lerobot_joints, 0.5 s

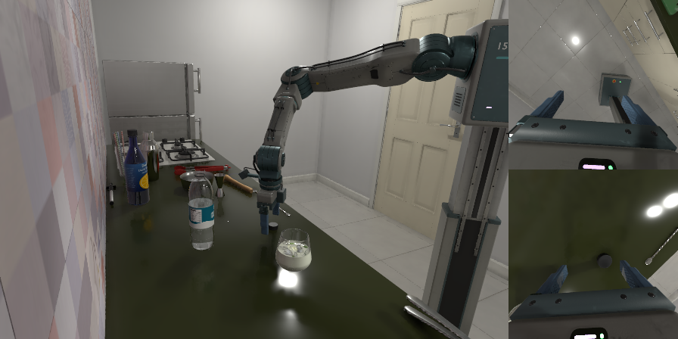R joints -33 78 94 76 -66 -85, 312 -637 42, -14 0 -99, -99 0 14, 99. L joints -16 144 122 133 -49 24, 451 377 414, 0 0 -100, 0 -100 0, 110. Torso joints 941. Camera 1154 -383 476, -90 -33 -29, -35 94 2
{"right_j1.pos": -33.5, "right_j2.pos": 77.7, "right_j3.pos": 94.0, "right_j4.pos": 75.8, "right_j5.pos": -65.5, "right_j6.pos": -85.5, "right_grip.pos": 90, "left_j1.pos": -16.2, "left_j2.pos": 144.5, "left_j3.pos": 121.7, "left_j4.pos": 132.9, "left_j5.pos": -49.5, "left_j6.pos": 23.6, "left_grip.pos": 100, "t1.pos": 941.4}

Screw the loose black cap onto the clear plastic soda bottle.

{"right_j1.pos": -43.8, "right_j2.pos": 81.2, "right_j3.pos": 94.8, "right_j4.pos": 76.6, "right_j5.pos": -47.2, "right_j6.pos": -83.3, "right_grip.pos": 90, "left_j1.pos": -16.3, "left_j2.pos": 144.5, "left_j3.pos": 121.6, "left_j4.pos": 132.9, "left_j5.pos": -49.4, "left_j6.pos": 23.5, "left_grip.pos": 100, "t1.pos": 941.4}
